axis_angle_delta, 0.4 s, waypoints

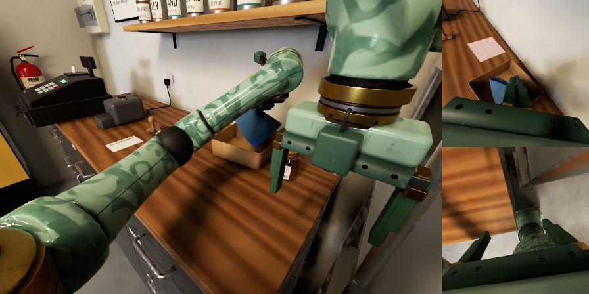R 404 80 1090, 0 0 -100, 0 -100 0, 110. L 707 370 1097, 53 61 -59, 75 -66 0, 4. Camera 192 60 1269, 65 58 -49, 67 -75 0

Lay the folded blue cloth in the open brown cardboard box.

right position: 0.0 0.0 0.0
left position: 1.0 1.5 -5.7; rotation: -0.55 0.66 0.52 2.7; gripper: 0.0
